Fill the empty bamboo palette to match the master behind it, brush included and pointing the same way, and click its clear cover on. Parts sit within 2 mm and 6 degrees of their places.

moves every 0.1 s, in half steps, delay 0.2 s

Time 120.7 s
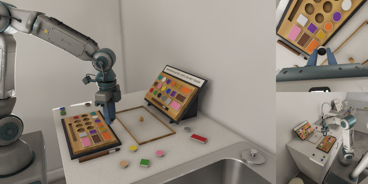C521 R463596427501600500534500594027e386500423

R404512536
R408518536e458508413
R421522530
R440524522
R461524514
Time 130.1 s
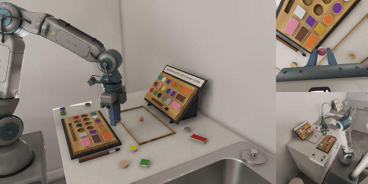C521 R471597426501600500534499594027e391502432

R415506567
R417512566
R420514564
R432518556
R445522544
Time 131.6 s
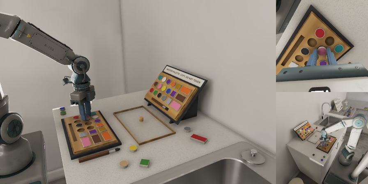C521 R441605450500600501534499594027e379499409

R499500498
R499502496
hold
R502502499
R500504500
R500506500
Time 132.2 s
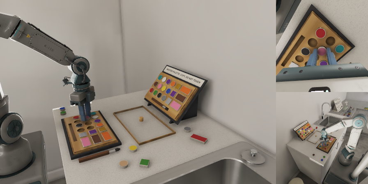C521 R441605449500600500534499594027e379499409

hold
hold
hold
hold
R500500500500500500508
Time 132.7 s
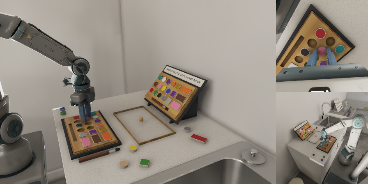C521 R441606449500600501534499594027e379499410

hold
hold
hold
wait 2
R502492496
R505482494
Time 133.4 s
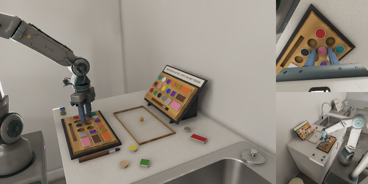C521 R441606449500600501534499594035e379499410

R516474482500492500500e500502478
R530470470500482500500e502502482
R546472454500474500500e505500497
R558476443500470500504e510498518
R564482437500468500500
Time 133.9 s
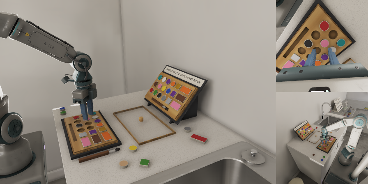C521 R448599441500600501521499598035e379499407

R567488435500466500500
R569494431499464498500
R570496433497464499500
R570500433497462499500
R570504433500462500500
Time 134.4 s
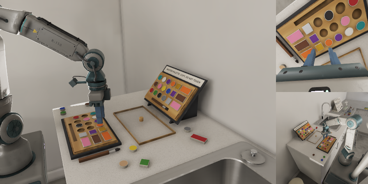C521 R466597424500600500490500599039e386500427

R570508433500464500500
R570512433499466498504
R566518433499468498500
R562522434500472500500
R551528443500480500497
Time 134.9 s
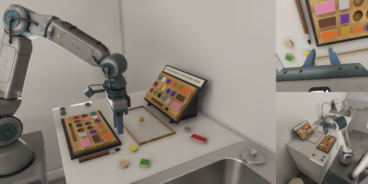C521 R484600407499600500460499592043e407507437

R540530459499486498500
R523528477
R510522490
R503512498
hold
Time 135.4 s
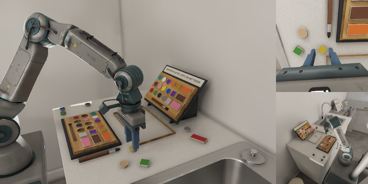C521 R492607399499600500452500588040e420513436

R500500500
hold
R501502502
R499508503e506506508
R499516506
R499516506
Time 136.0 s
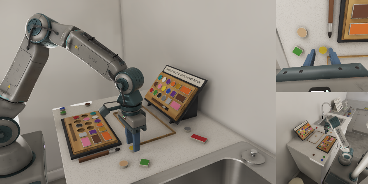C521 R492608400500600500453500588040e421514437

R501512504
hold
hold
hold
R500500500500500500497
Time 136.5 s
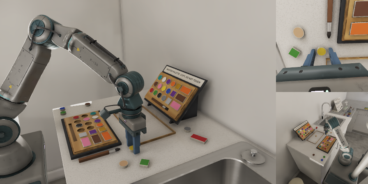C521 R492610400500600500452500588040e422515438

hold
R500500500500500500497
hold
R500498500500500500497
hold
R500500500500500500497
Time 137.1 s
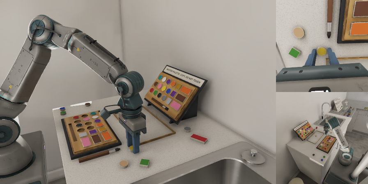C521 R492610400500600500453500588031e422515438

hold
R500500500500500500497
hold
R500500500500500500497
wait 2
R498490501
R496480505500498500500
R483468514500494500500
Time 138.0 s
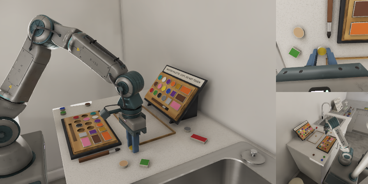C521 R492610400500600500453500588027e421515438

R468462527500488500500
R450460544500482500500
R439464556500476500500
R432472561501470502500
R428478561501468502500
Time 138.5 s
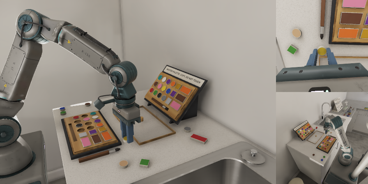C521 R482601409500600500442500581027e406507435

R429484563500466500500
R430488564500466500500
R430494564498466501500
R427500564499466503500
R427506564501468502500
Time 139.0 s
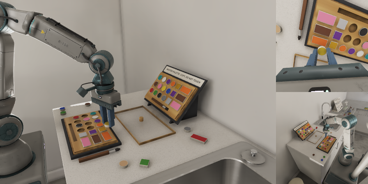C521 R466597423500600500422500563027e385499421

R430512560501470502500
R440520550500472500500
R452524540500476500500
R469526526501486502500
R485524510501494502500
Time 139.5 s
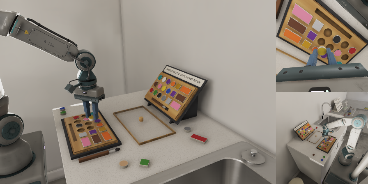C521 R448600438500600499408501539027e377499409

R495518503
R498510501
R500506500
hold
R500502500
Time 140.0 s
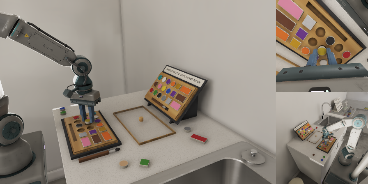C521 R445605441500600500406500534027e377499411

hold
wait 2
R500502500
R500504500
R500504500
R500504500
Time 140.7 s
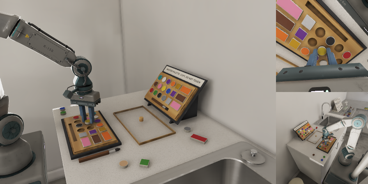C521 R445606441500600500406500534027e378499411

R500506500
R500506500
hold
hold
hold
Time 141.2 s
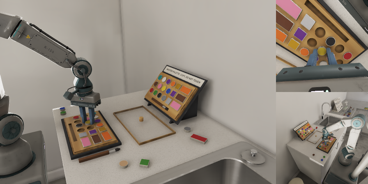C521 R445607441500600500406500535027e378499412

R500500500500500500508
hold
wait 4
R502490496
R509480492
R524472486502496499500
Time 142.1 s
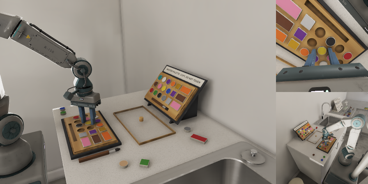C521 R445606441500600500406500534035e378499412

R544470480502494499500
R564470469504492499500
R578474462507488500500
R588478459507486500500
R594484460506486498500e567516588
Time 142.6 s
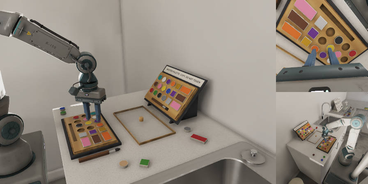C521 R458598434500600503404499528035e382499417

R595490462506484498500
R593494466508482497500
R595496465509482499500
R594498467509482499504
R596500471509482499500
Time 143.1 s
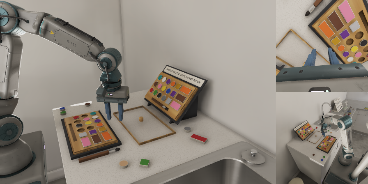C521 R482596425499600510401498514035e402505436

R596502474509482499500
R598502477509484499500
R599504481511484498500
R599508486511484498500e593566480
R603512491508484497503
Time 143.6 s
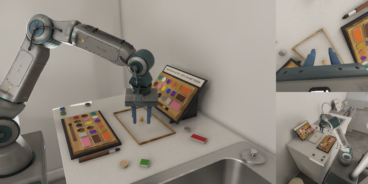C521 R508596418497598518400497498039e428519435

R604514500506484498500
R600514505506486498497
R595518515506490498500
R588524530506492498497
R569528540504494499500
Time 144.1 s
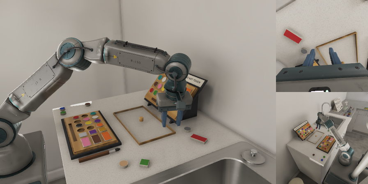C521 R532599418495597523401498485039e452541426

R546530543
R524524539501500497500
R510518529
R501508516
R501502504
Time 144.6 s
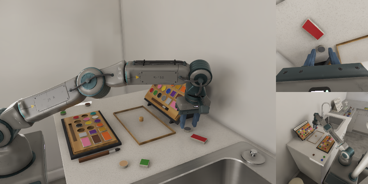C521 R545606427495597525402499482038e461557423

hold
hold
R498508501
R496514501
R496514501
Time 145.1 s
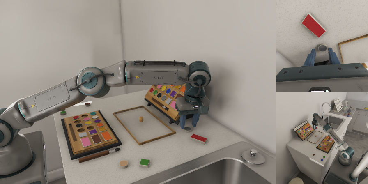C521 R545607429495597525402500482038e460557424

R497510499
hold
hold
R500500500
hold
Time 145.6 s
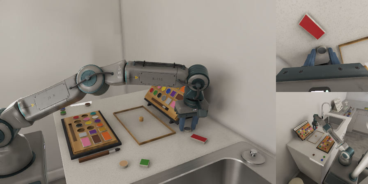C521 R544610429495597525402500482038e460556425

R500500500500500500497
hold
R500500500500500500497
hold
R500500500500500500497
hold
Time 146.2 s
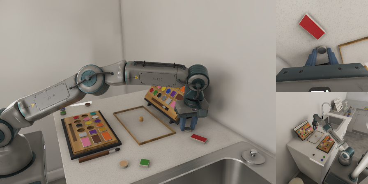C521 R544610429495597525402500482032e460556425

R499500498500500500497
hold
R500500500500500500497
hold
R500500500500500500497
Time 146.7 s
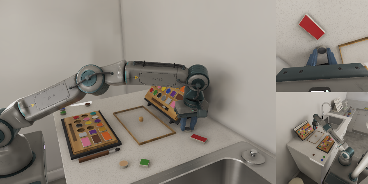C521 R544610429495597525402500482027e460556425

R500500500500500500497
hold
R500500500500500500497
hold
R499498498
R500490493
R498480487
R489470473
R475460466
R450454459e461430514
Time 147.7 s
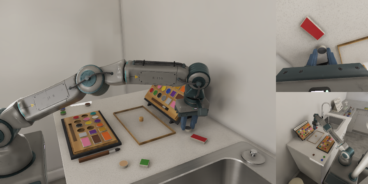C521 R544606426495597525402500482027e459554423

R429456459e445410525
R410462467e431402530
R401472475e423404526
R397480488e419412524
R396486496e417420520
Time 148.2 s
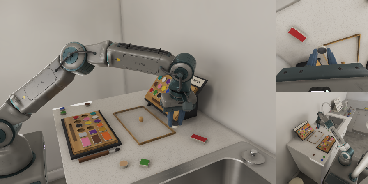C521 R525596416496597525402500482027e444532428

R395490502e414428515
R394494504e412436509
R395494509
R397494512
R398494514
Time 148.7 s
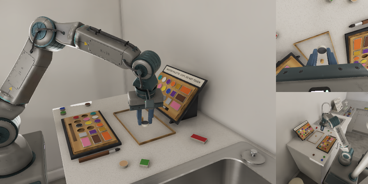C521 R497594416496597525402500482027e421513431

R396496515
R395498520
R395500523
R399506525
R402512526
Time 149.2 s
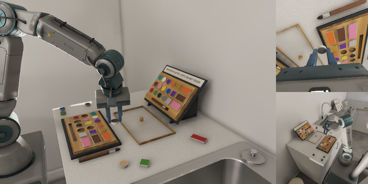C521 R470593421496597525402500482027e394501423

R404518526
R407522527
R423526521
R441528516
R463528510
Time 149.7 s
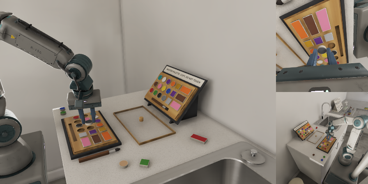C521 R446598427496597525402500482027e372499407

R482524505
R494518502
R498510501
R498506501
R500504500
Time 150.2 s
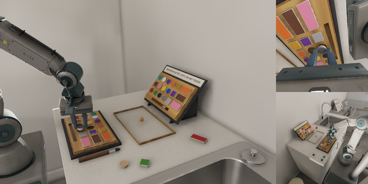C521 R441604428495597525402500482027e370499406

hold
hold
R500500500
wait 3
R497502499
R494502499
R497502499
R500502500
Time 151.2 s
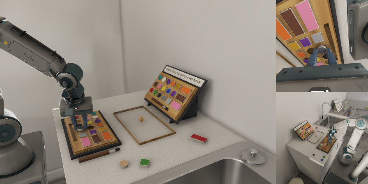C521 R440605428495597525402500482027e370499406

R500506500
hold
R500504500
hold
hold
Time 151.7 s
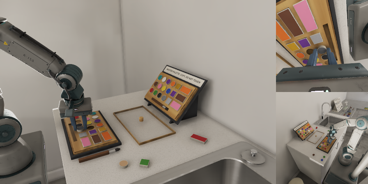C521 R440605428495597525402500482027e371499406

hold
R499498498500500500508
hold
hold
R500500500
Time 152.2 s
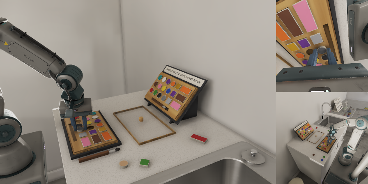C521 R440606428495597525402500482035e371499406

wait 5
R498500501
hold
hold
hold
R499490503
R494480509497502499500
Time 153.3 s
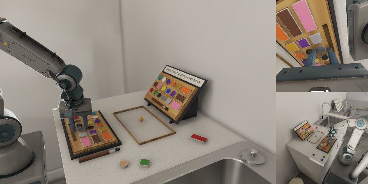C521 R440606429495597525402500482035e371499406

R485472525496508501500
R474470540493514500500
R462474557491518501500
R452478571491522501505
R447486582489524502500
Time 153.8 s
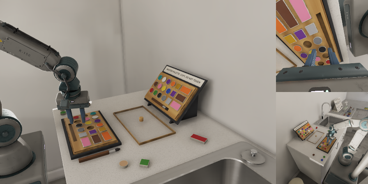C521 R435599436497598520400499491035e362500401

R444492584489524502500
R443496583489524502500
R441498584488526501500
R443504587488526501500
R444510589489524502500
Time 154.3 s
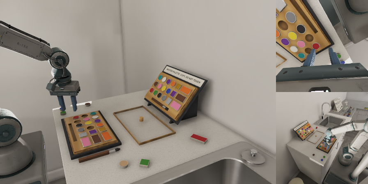C521 R420597458500599510401499513040e358501401

R448518586491522504500
R449524581492520503500
R455530569494516502500
R464534554497512502500
R476532533498508501500
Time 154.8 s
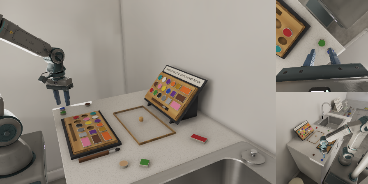C521 R406602478500600501405500531040e367499413

R488524515
R496514505
hold
hold
hold
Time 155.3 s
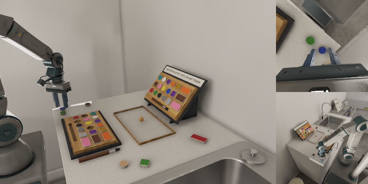C521 R402607483500600500406500535040e371499418

R501506502
R499514503
R499516503
R501510502
R501504502
R500502500
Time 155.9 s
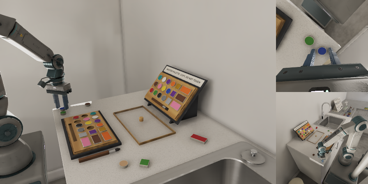C521 R403610484500600500406500535040e373499420

hold
hold
R500500500500500500497
hold
R500500500500500500497
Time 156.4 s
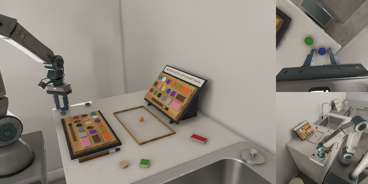C521 R402610484500600500406500535037e373499420

hold
R500500500500500500497
hold
R500498500500500500497
hold
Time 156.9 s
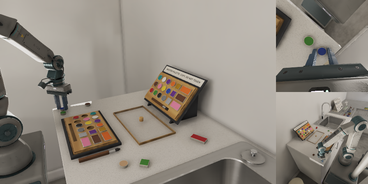C521 R402610484500600500406500535028e373499420

R502500499500500500497
hold
R500500500500500500497
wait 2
R502490496
R506478491
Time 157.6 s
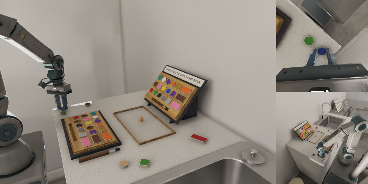C521 R402610484500600500406500535027e373499420

R519466478
R533462463
R548462446
R558466432
R566472423
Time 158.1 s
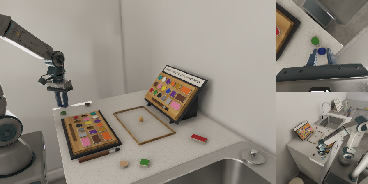C521 R408603478500600500406500535027e367499413

R569480419
R570484421
R571488423
R572492422
R573498419
